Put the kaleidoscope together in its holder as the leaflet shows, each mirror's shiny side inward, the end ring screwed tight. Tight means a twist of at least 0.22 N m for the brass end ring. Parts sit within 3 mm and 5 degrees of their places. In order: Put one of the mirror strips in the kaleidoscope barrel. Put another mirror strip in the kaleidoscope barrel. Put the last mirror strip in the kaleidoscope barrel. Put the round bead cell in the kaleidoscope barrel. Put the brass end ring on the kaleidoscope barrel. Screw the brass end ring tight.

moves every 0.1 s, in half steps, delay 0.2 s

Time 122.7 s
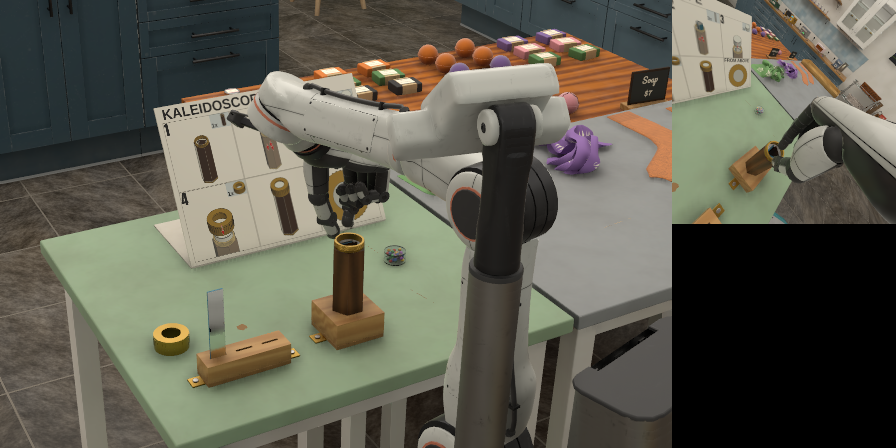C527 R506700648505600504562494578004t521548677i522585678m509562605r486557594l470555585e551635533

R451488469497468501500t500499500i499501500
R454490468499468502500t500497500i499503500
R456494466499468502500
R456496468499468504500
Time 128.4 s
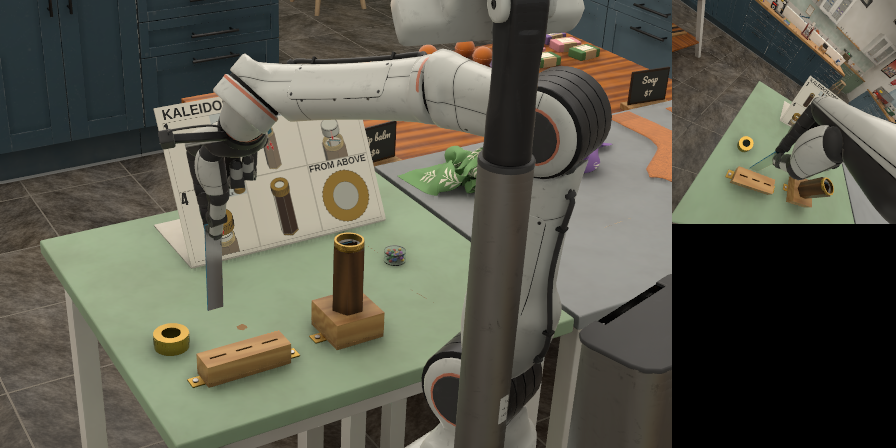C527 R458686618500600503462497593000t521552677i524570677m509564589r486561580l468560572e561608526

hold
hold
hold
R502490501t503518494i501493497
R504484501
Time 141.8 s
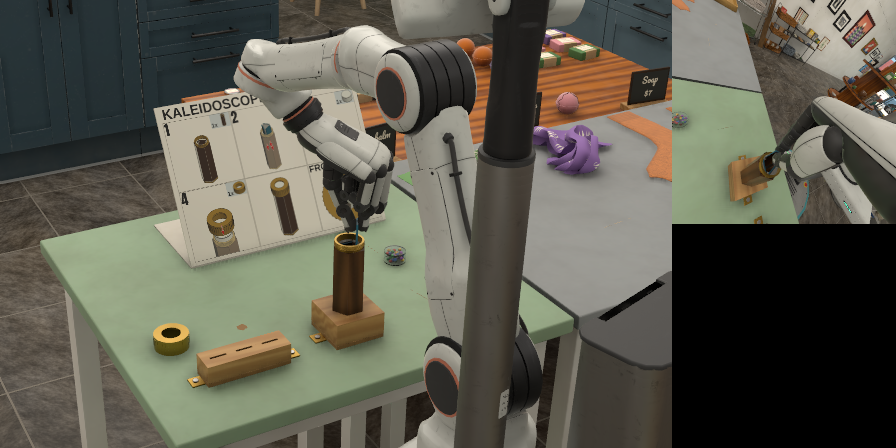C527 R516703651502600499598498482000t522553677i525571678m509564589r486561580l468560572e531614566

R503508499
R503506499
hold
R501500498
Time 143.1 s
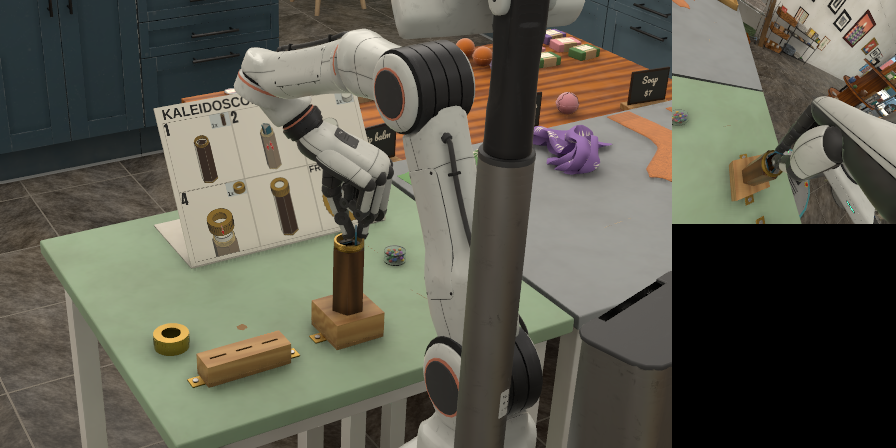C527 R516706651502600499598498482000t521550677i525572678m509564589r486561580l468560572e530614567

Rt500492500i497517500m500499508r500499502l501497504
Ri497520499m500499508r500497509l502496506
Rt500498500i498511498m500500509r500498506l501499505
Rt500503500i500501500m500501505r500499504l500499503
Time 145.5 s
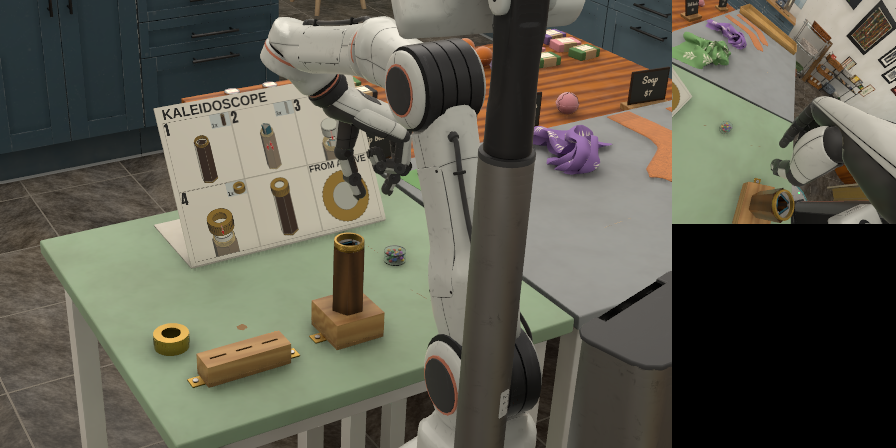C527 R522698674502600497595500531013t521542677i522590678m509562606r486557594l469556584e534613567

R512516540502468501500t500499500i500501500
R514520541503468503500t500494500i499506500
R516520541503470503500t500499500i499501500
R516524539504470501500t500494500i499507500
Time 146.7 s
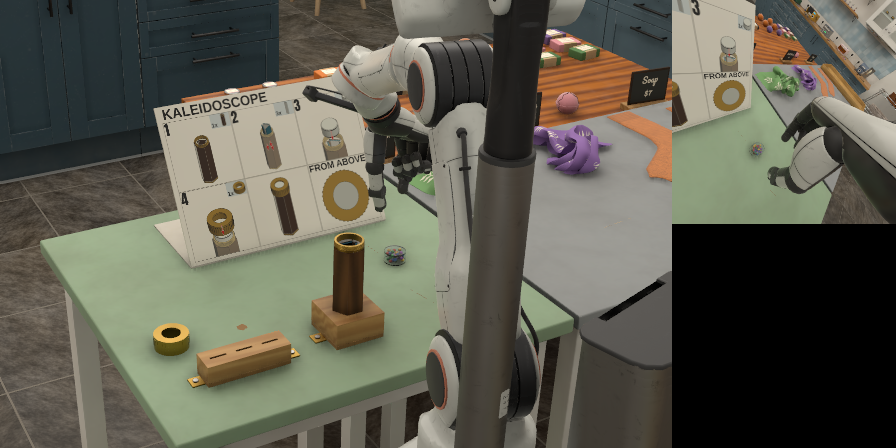C527 R530714701501600496552503585036t521527677i522606678m509562606r486557594l469556584e540615574

R512538527503472503500
R513542525504478501500
R511546525502488501500
R507552517501496503500
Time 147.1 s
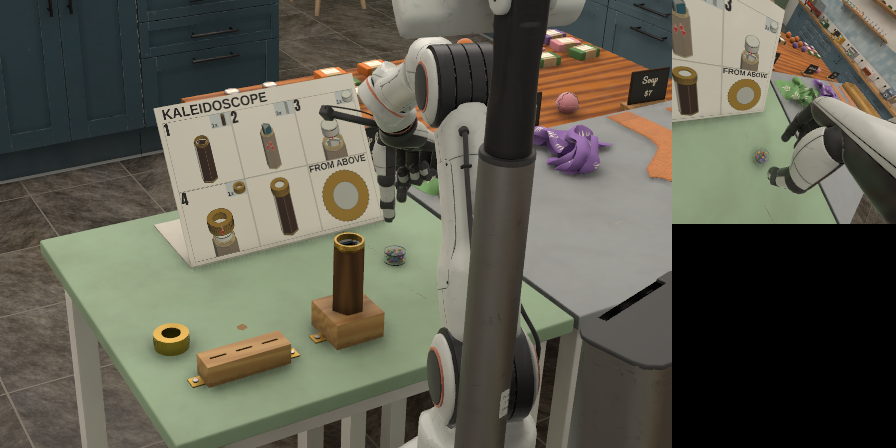C527 R532723708501600497531503595036t521527677i522606678m509562606r486557594l469556584e543618579

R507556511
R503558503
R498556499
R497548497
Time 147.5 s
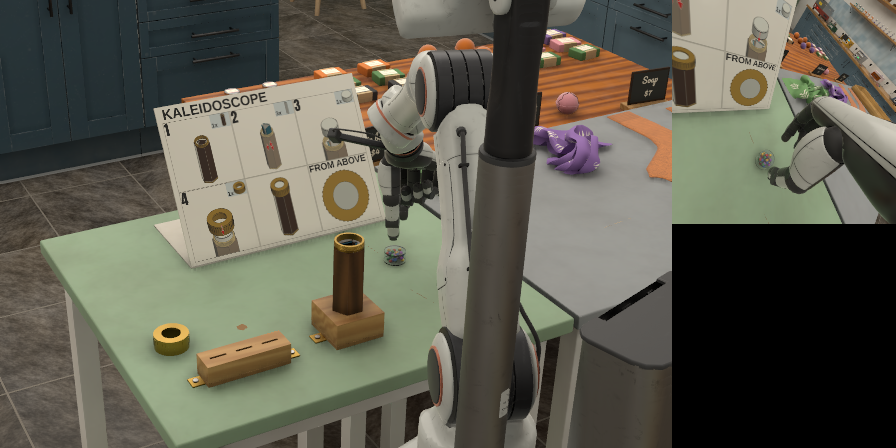C527 R534735711500600496528503596036t521527677i522606678m509562606r486557594l469556584e543622586

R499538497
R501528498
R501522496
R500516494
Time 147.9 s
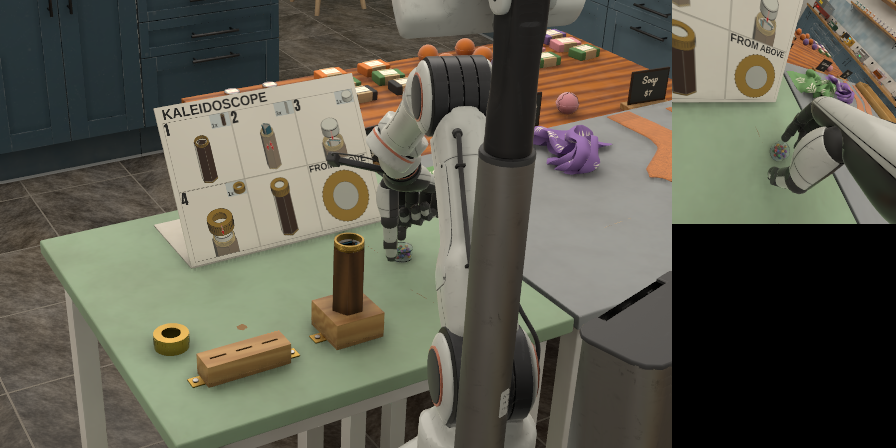C527 R534745712500600497528503596036t521527677i522606678m509562606r486557594l469556584e542626590

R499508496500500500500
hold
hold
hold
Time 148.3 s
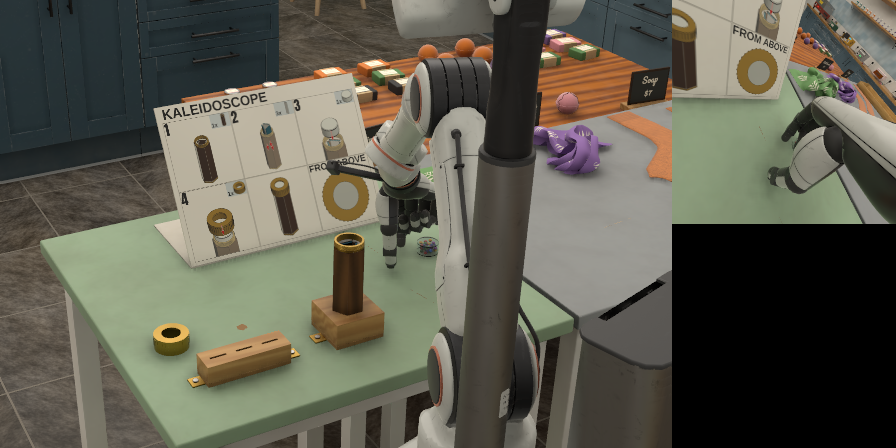C527 R533748711500600497528503596036t521527677i522606678m509562606r486557594l469556584e542627591

R503490499
R503484499
R503478499
R504476499500502500500
R511472504500504500500
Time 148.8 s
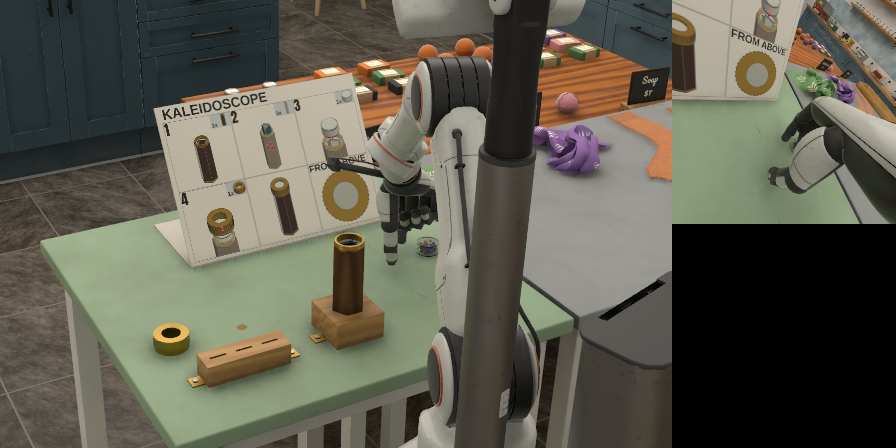C527 R534746712500600497528503596036t521527677i522606678m509562606r486557594l469556584e542626591

R518470508500506500500
R525472513500506500500
R529478514500506500500
R533488515500506500500
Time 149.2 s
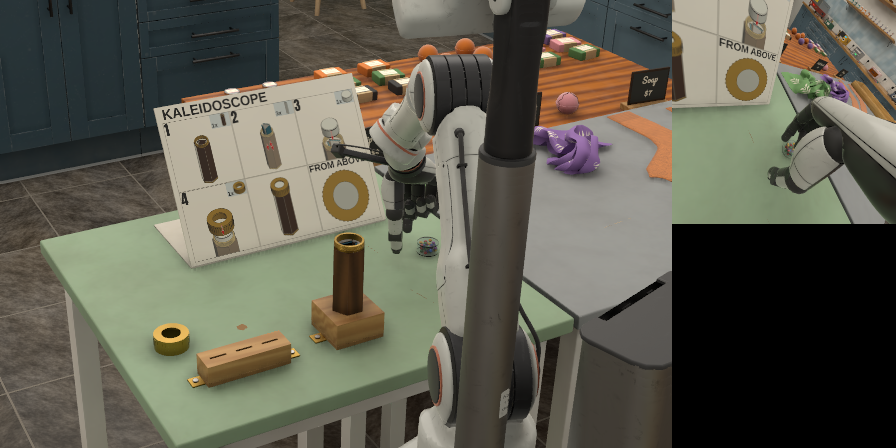C527 R537740713500600497531502595036t521527677i522606678m509562606r486557594l469556584e543625590

R532492517500508500500
R532498517500506500500
R532502517501504498500
R528506511
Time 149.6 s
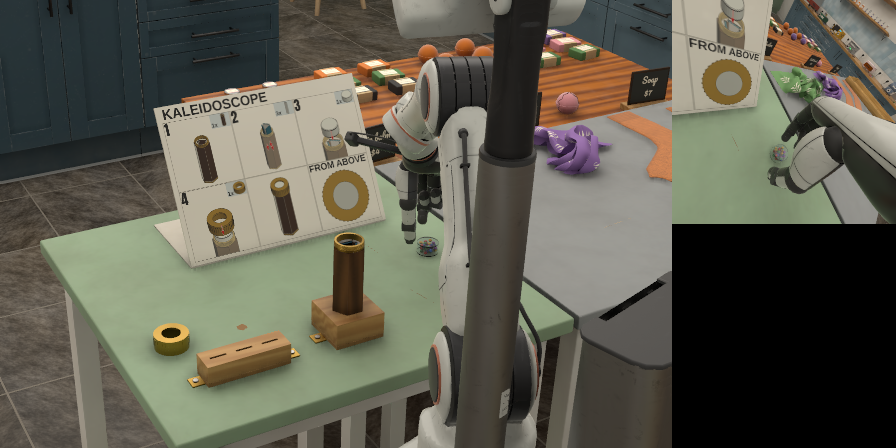C527 R544738717500600497536503593036t521527677i522606678m509562606r486557594l469556584e545626591

R518510508502502501500
R511512504
R506510502
hold
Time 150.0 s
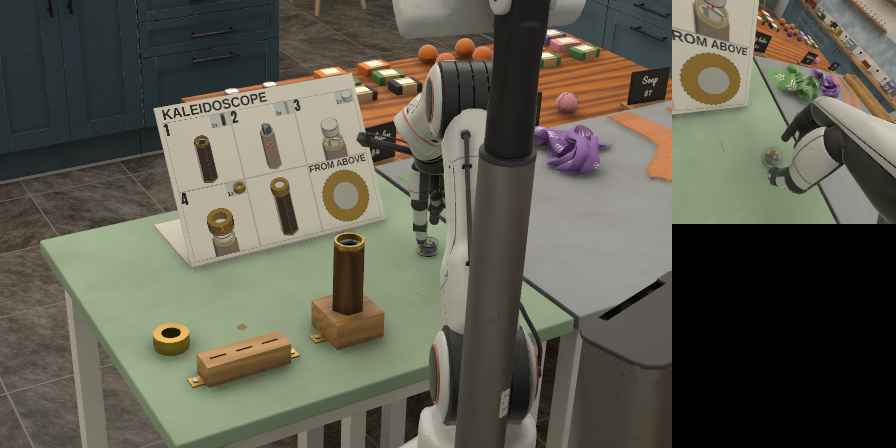C527 R549740720499600497537503593036t521527677i522606678m509562606r486557594l469556584e547629594

R501500498
hold
hold
R499502497
R499506497
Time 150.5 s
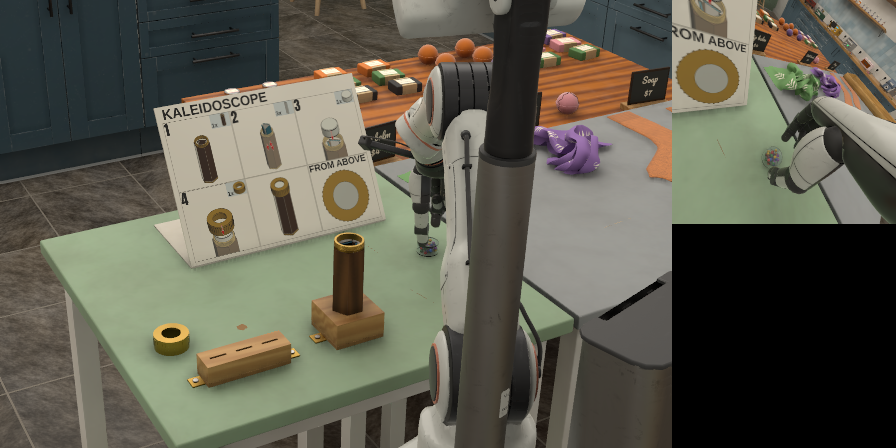C527 R550742721500600497538503593036t521527677i522606678m509562606r486557594l469556584e547629595

R499512496
R501516496
R501518498
R498518499
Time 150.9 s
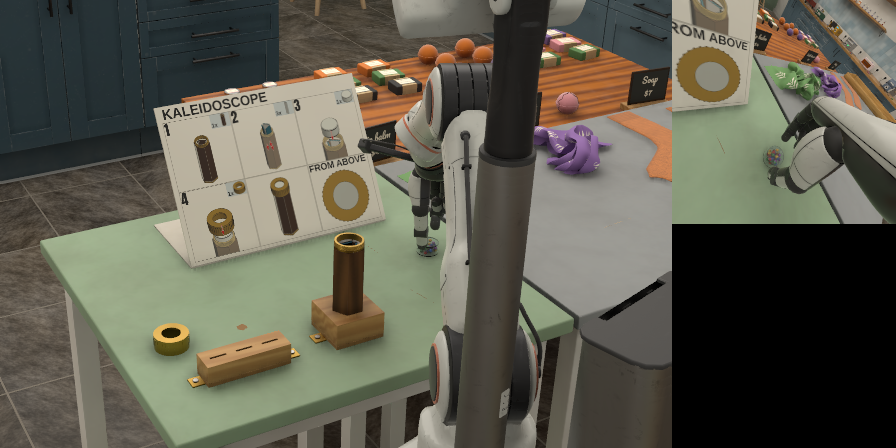C527 R549744721500600497538503593036t521527677i522606678m509562606r486557594l469556584e547630596

R498514499
R499508497
R501502496
hold
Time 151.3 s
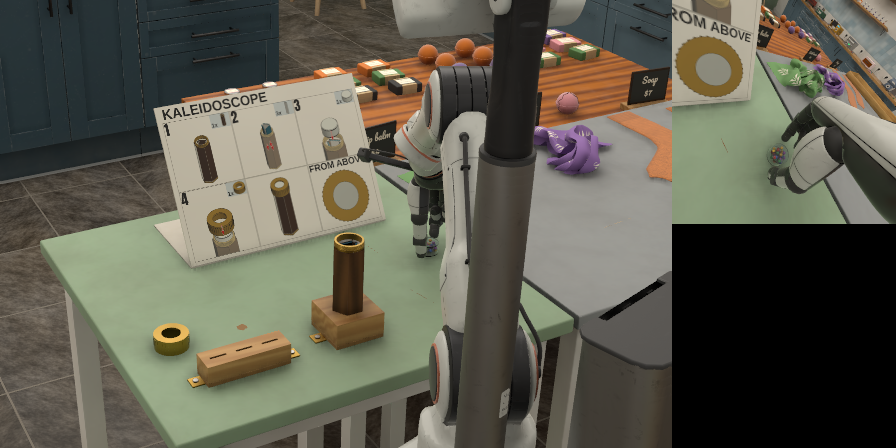C527 R549748721500600497538503593036t521527677i522606678m509562606r486557594l469556584e547632597

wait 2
R499498497
Rt501503500i500497500
Rt501505499i500496499m500500499r500500499
R501498496t500503500i500498500m500499500r500501500
Rt500504500i500495500
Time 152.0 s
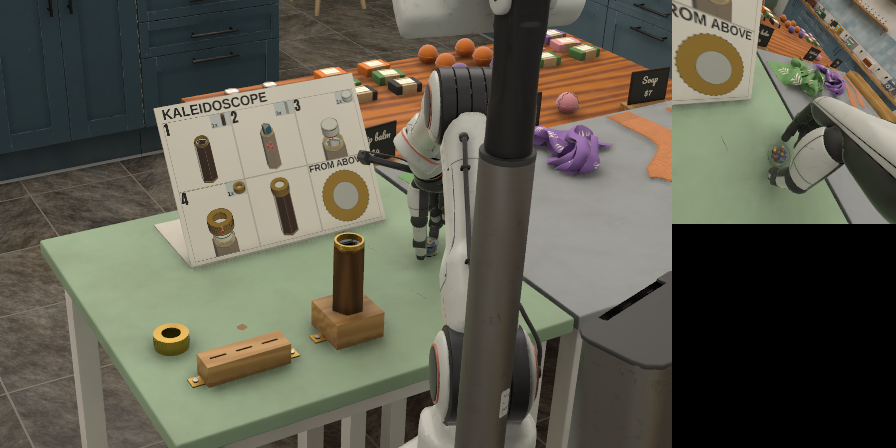C527 R549749721500600497538503593035t521527677i522606678m509562606r486557594l469556584e547632598

hold
Rt500504500i500495500m500501500
Rt500504500i500495500m500501500
Ri500495500
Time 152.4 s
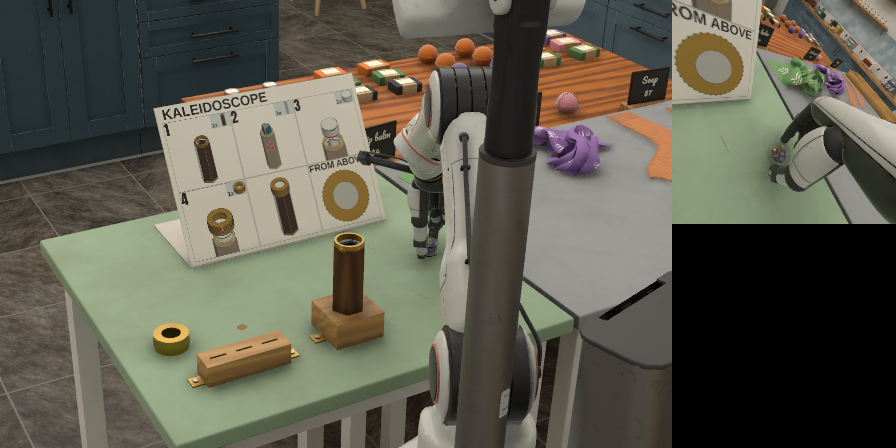C527 R549749721500600497538502593027t522532676i522600678m509561605r486558594l469556584e547632597

Rt499504500i499495500
Ri499498500
R501498498t500501500i500497499
Rt501504499i501494498m500500498r500500498l501500498
Rt501508498i501490498m500499495r500500496l501501496
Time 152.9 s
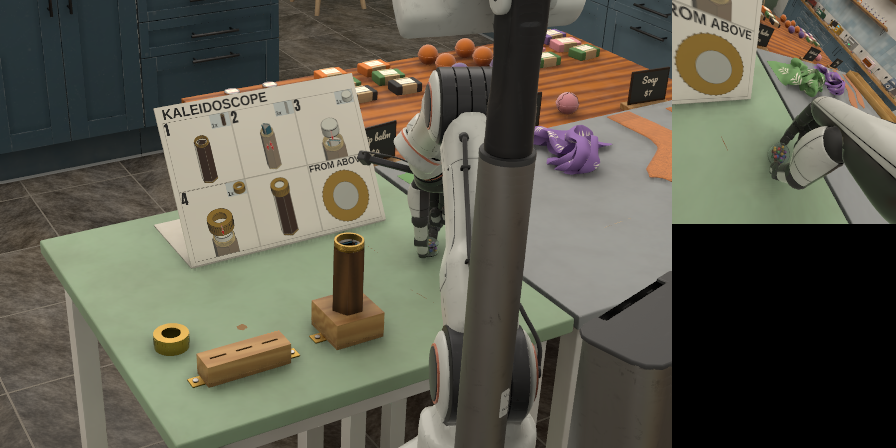C527 R549749721500600497538502593021t521536677i521596679m509562605r486558594l469556584e547632597

Rt501510498i501491498r500500496
Rt501510498i501491498m500500495r500500496l501501496
Rt501510498m500500495r500500496l501501497
Ri501491498r500500496l500501497
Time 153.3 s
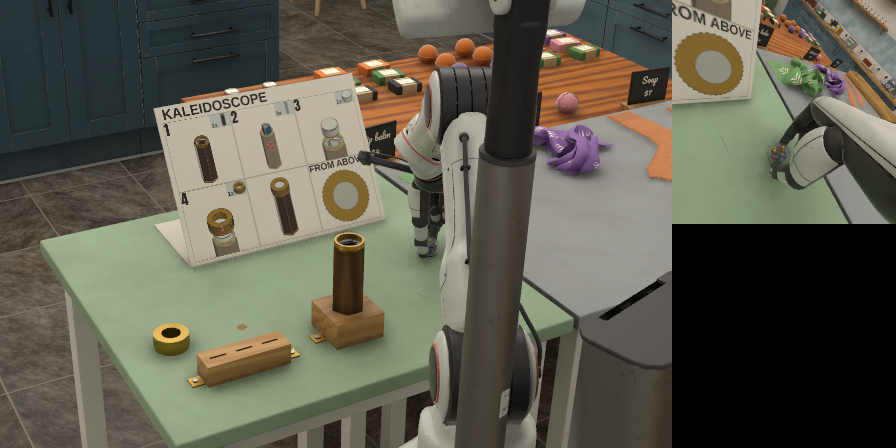C527 R549749721500600497538503593020t521537676i522594678m509561601r486558590l470557581e547632598

Rm500500496r500501496l500500497
Rm500500496r500501496l500501497
hold
Rm500501496r499501496l500501497
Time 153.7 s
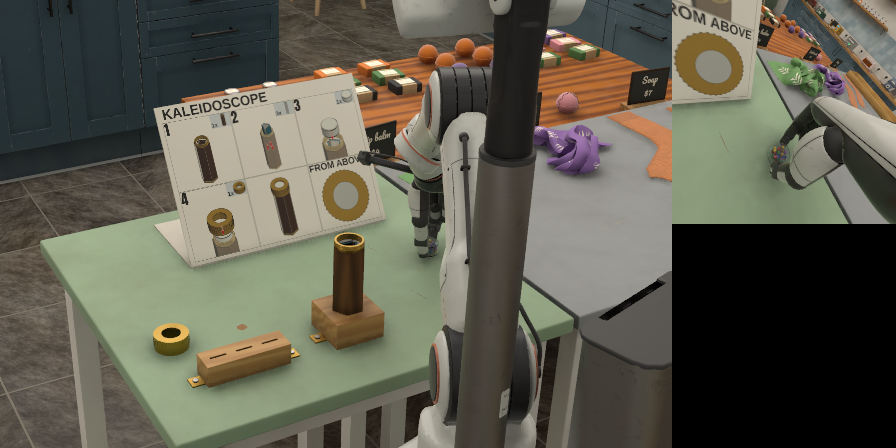C527 R549749721500600497538503593020t521537676i522594678m509561596r486558585l470558577e547632598

R499496497
hold
Rm500502498r500502499l500500499
hold
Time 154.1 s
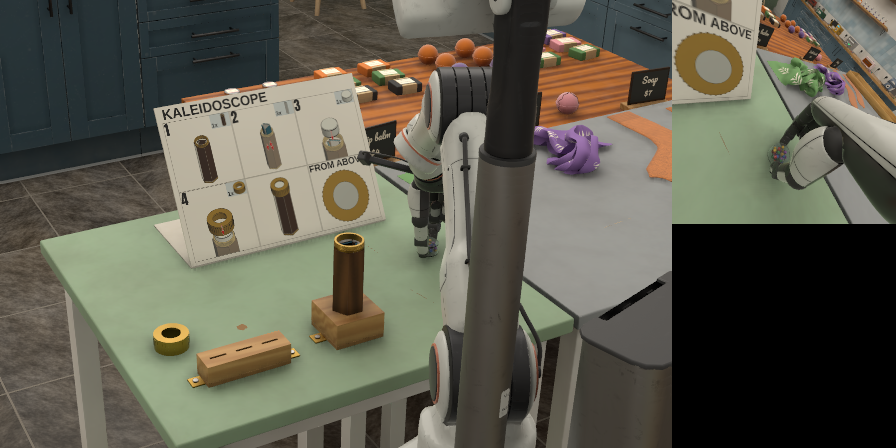C527 R549749721500600497538503593020t521537676i522594678m509562591r486559581l469559573e547632598

hold
R501488496
R501480496
R499470496
R497462495
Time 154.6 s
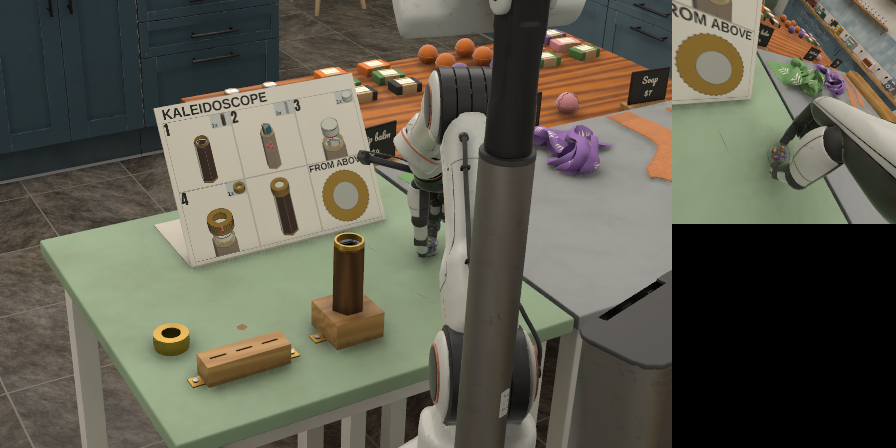C527 R549748721500600497538503593021t521537676i522594678m509564589r486560580l469559572e547632597

R497450491
R496442486
R493440483
R489442482
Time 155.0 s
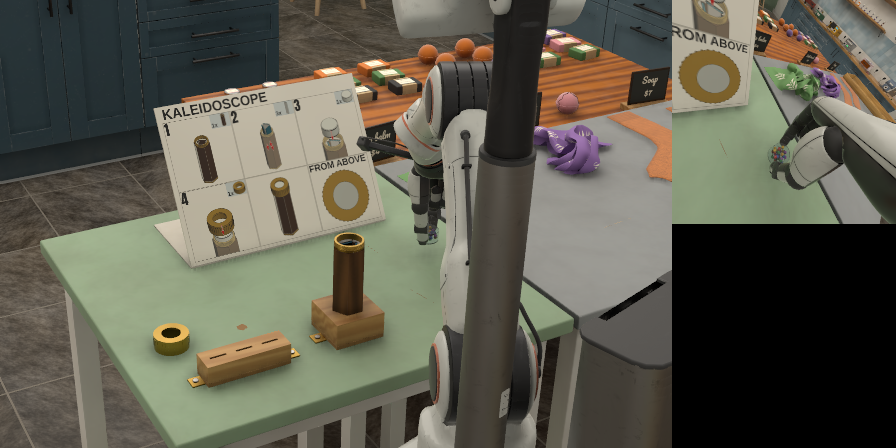C527 R549740720500600498538502593021t521537676i522594678m509564589r486560580l469559572e547628594

R488446479
R487448477
R487450475
R488450473498498499500
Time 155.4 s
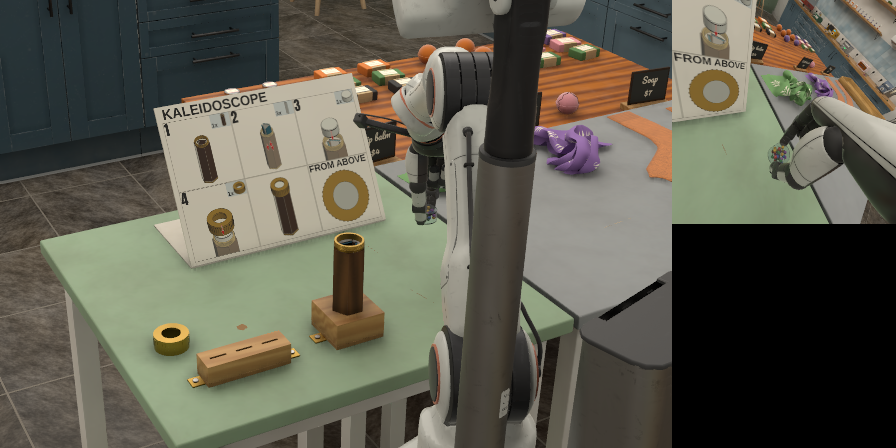C527 R547728716500600498538502593021t521537676i522594678m509564589r486560580l469559572e547623587

R487450468498494499500
R486454466500488500500
R483456463500484500500
R481458462498480499500
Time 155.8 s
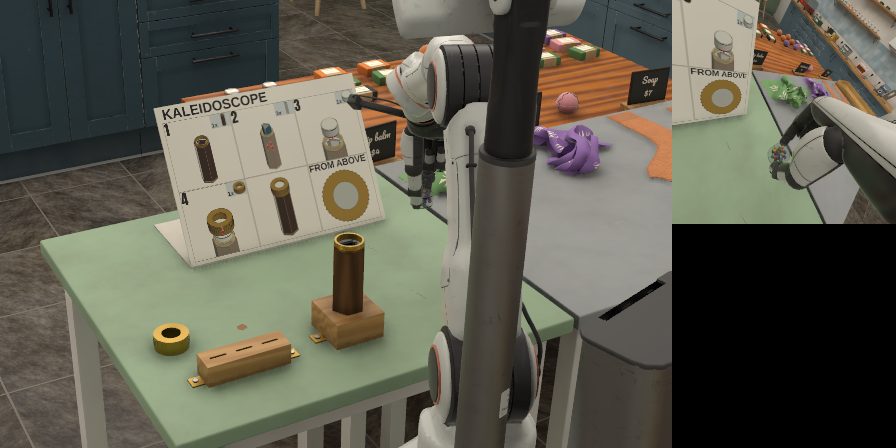C527 R544717711500600498536502593021t521537676i522594678m509564589r486560580l469559572e546618579

R480460459497478501500
R479466457497478501500
R477468454499478502500
R474472453499480502500
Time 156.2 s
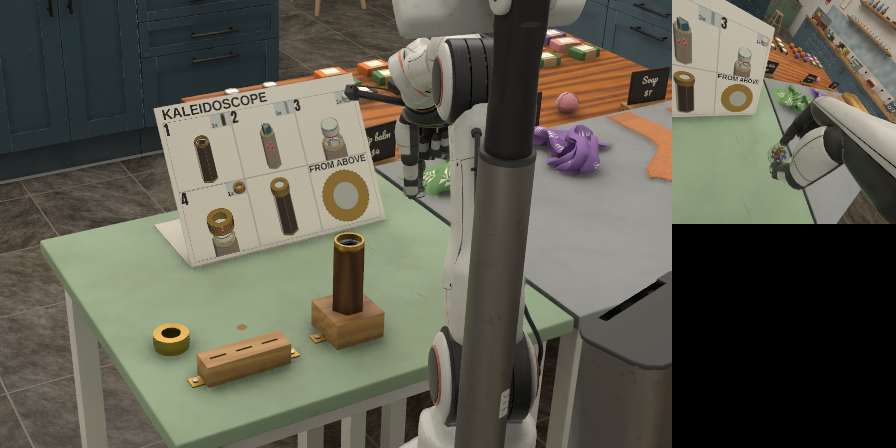C527 R539709703501600498522502598021t521537676i522594678m509564589r486560580l469559572e547613569

R474474453497480501500
R472476452497478501500
R474480451499478502500
R475482449499478502500
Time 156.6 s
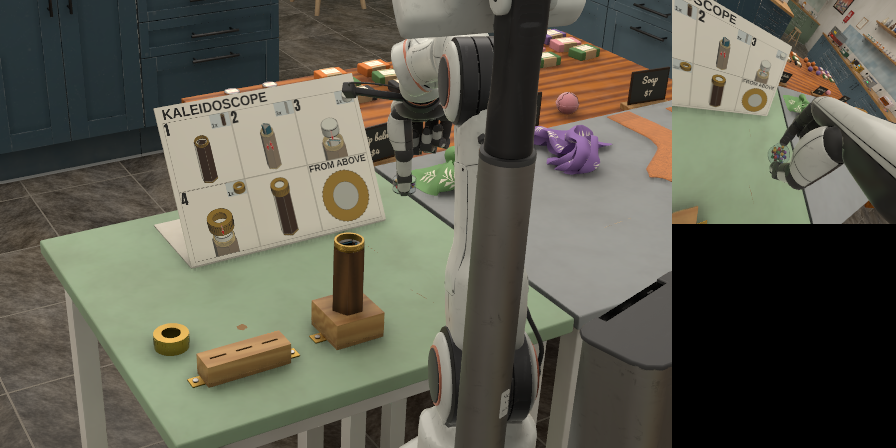C527 R534702693501600498506502600021t521537676i522594678m509564589r486560580l469559572e548609559

R474484451497478501500
R474486451497478501500
R474488451497478501500
R475488449497478501500
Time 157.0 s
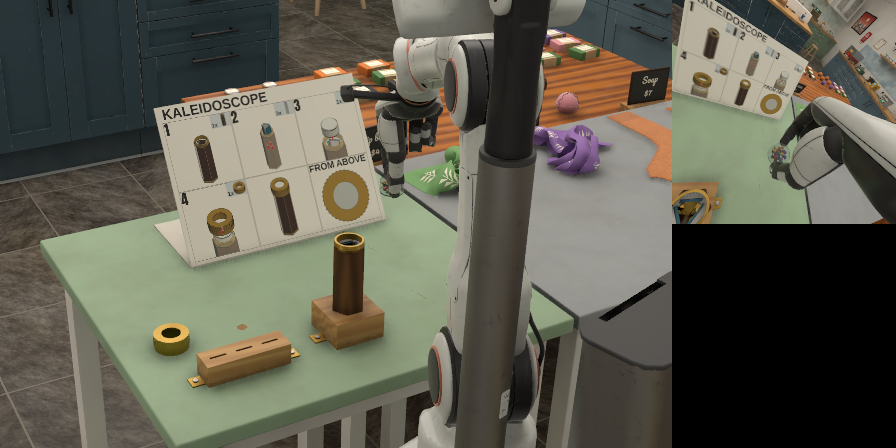C527 R527699682502600499489502599021t521537676i522594678m509564589r486560580l469559572e549607549

R475490449497480501500
R475492449499480502500
R473494449499478502500
R470494450497478501500
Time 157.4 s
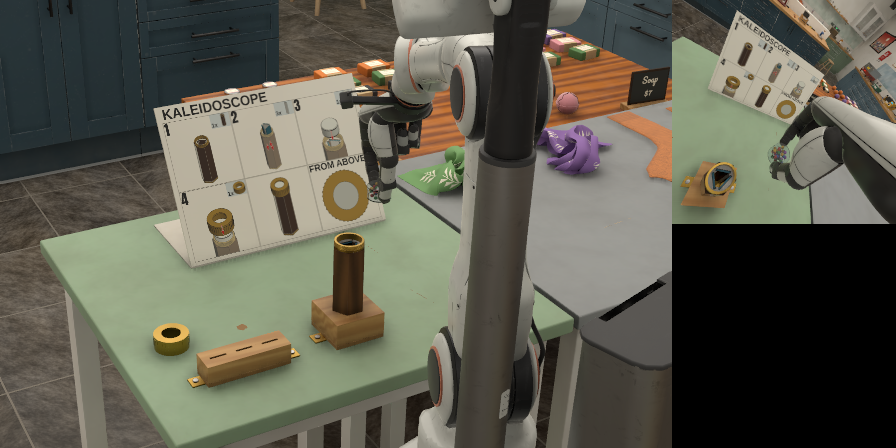C527 R521696671502600499473502596021t521537676i522594678m509564589r486560580l469559572e549605540

R470496450497478501500
R472498451497480501500
R476508452497486501500
R480520459497492501500
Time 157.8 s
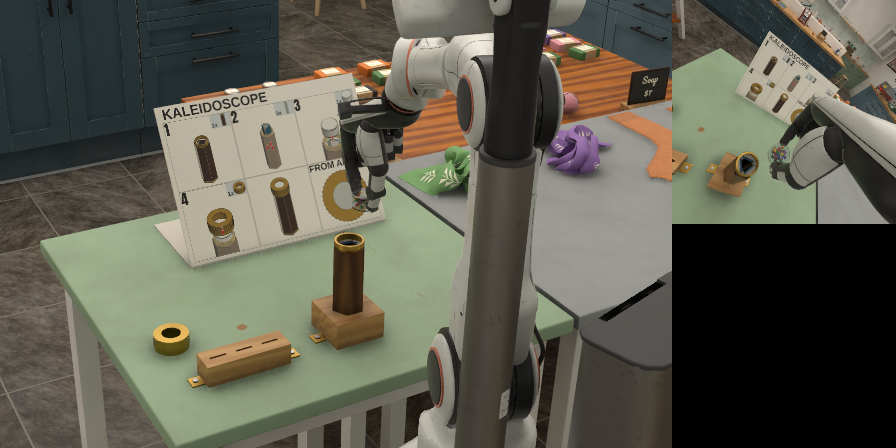C527 R515695660502600499458502591021t521537676i522594678m509564589r486560580l469559572e551605532

R487530475
R493532489
R497528495
R501520498
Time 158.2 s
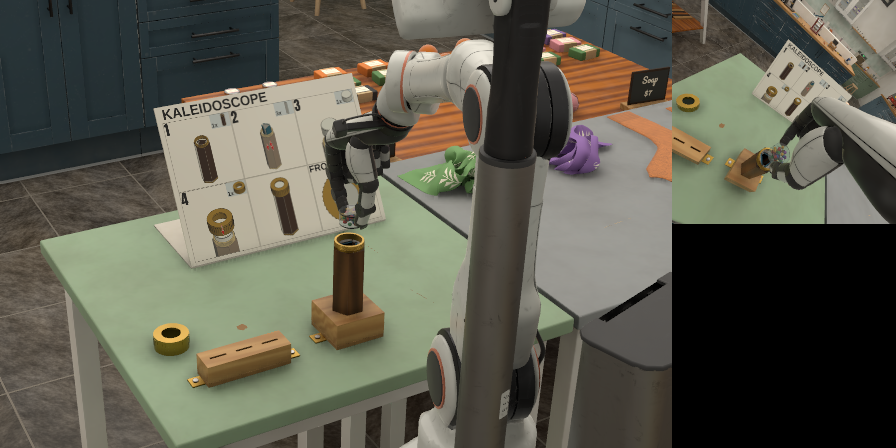C527 R510699651502600499451502587021t521537676i522594678m509564589r486560580l469559572e552605527

R503510499
hold
hold
hold
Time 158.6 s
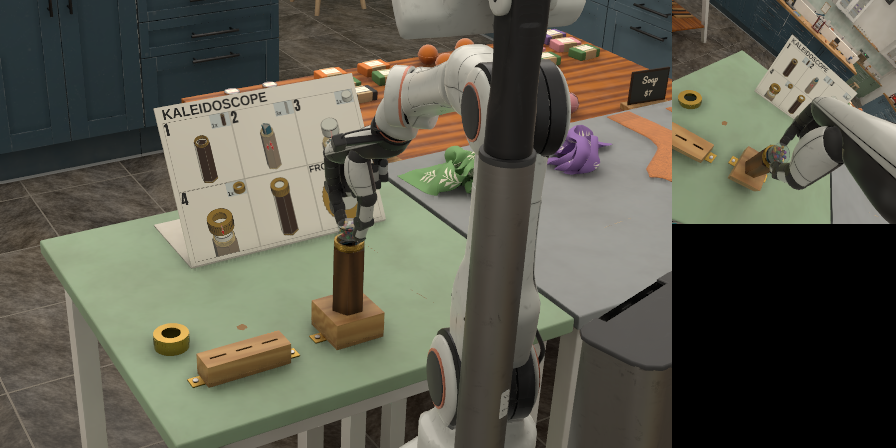C527 R510704651502600498451503587021t521537676i522594678m509564589r486560580l469559572e551605529

R500500500
R499502502
R499502502
hold
hold
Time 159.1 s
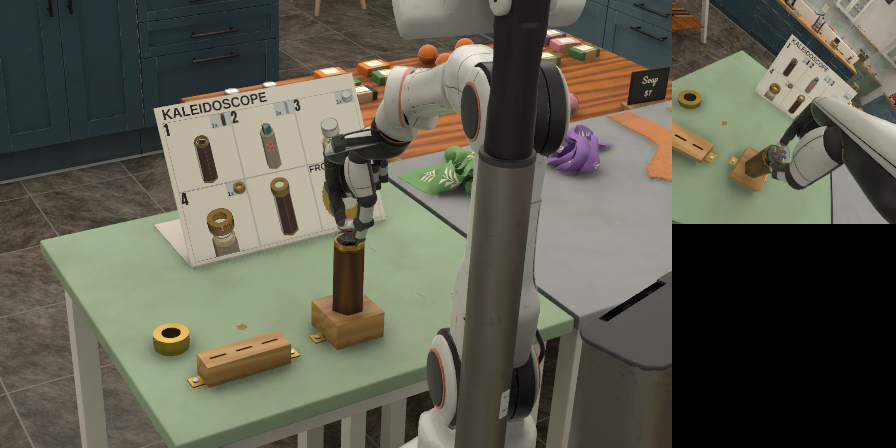C527 R510704651502600498451503587021t521537676i522594678m509564589r486560580l469559572e551605529

R501500498
R501502498
R499504497
hold
R501502498
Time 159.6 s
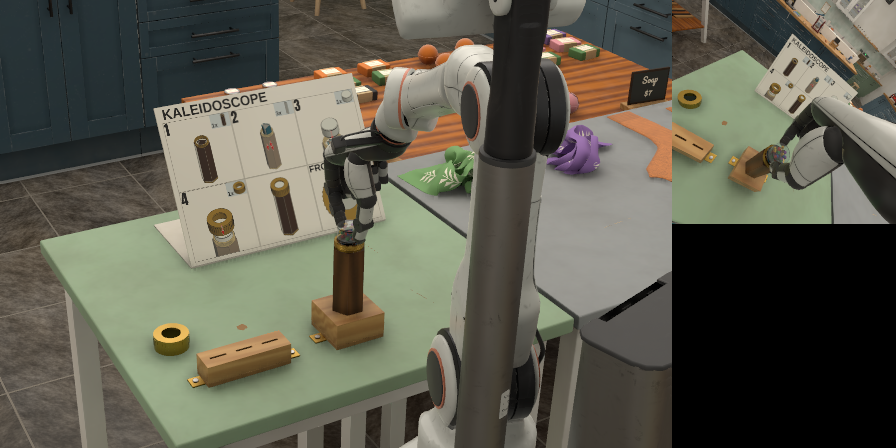C527 R510705651502600498451502587021t521537676i522594678m509564589r486560580l469559572e551605529

hold
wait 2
R500498500
hold
R501496498
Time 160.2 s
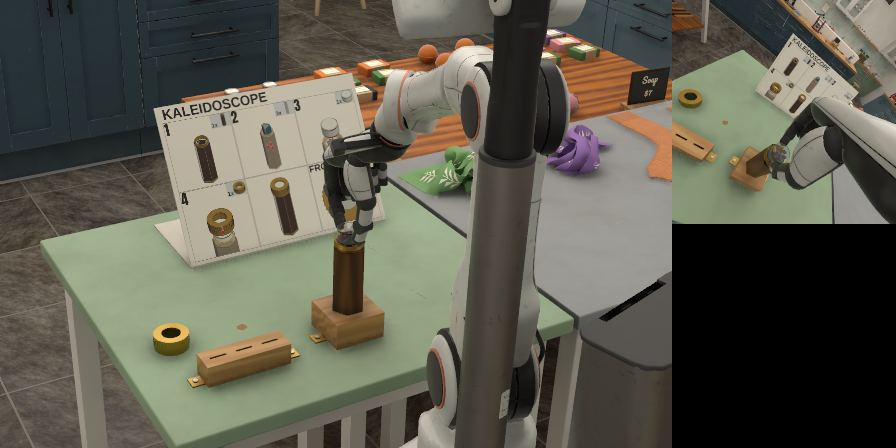C527 R509705651502600498451502587021t521537676i522594678m509564589r486560580l469559572e551605529

hold
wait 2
R500500500
R502500501
R502500501
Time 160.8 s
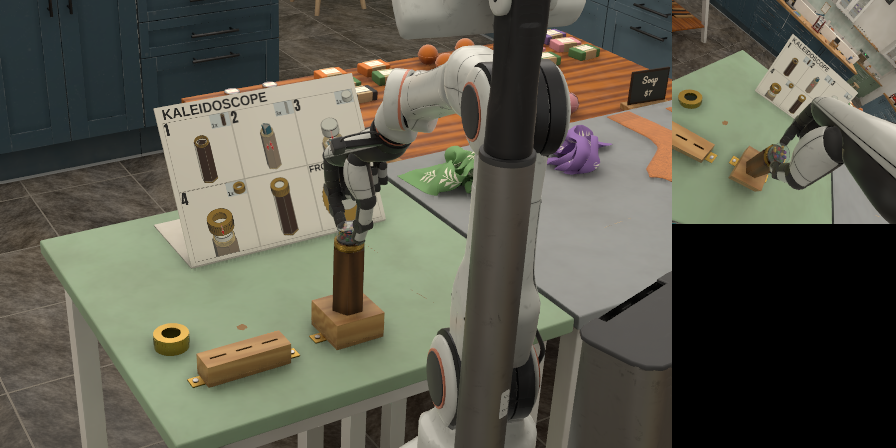C527 R509705651502600498451502587021t521537676i522594678m509564589r486560580l469559572e551605529

R500502500
R500502500
hold
R500500500
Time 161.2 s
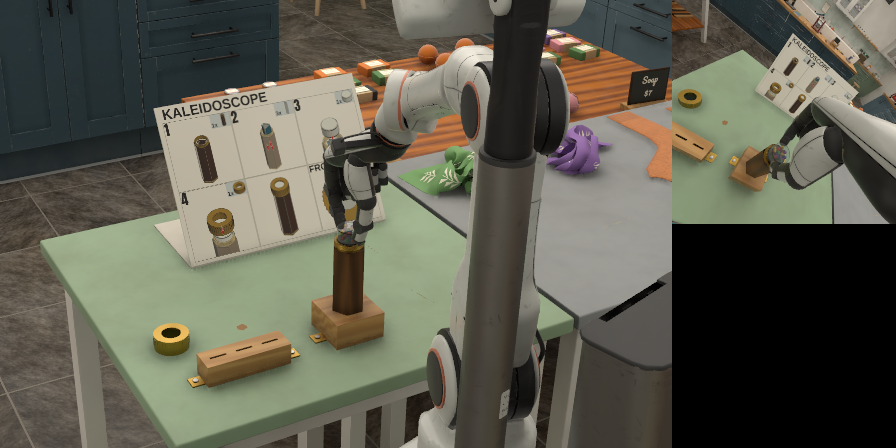C527 R509705651502600498451503587021t521537676i522594678m509564589r486560580l469559572e551605529

R501502498
R501502498
R500502500
R500502500
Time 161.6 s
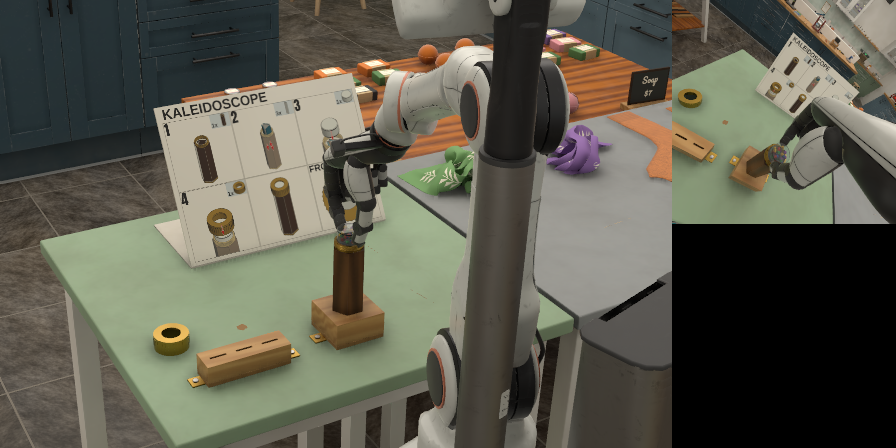C527 R509706651502600498451503587021t521537676i522594678m509564589r486560580l469559572e551605530

R500504500
hold
R501502498
R501502498
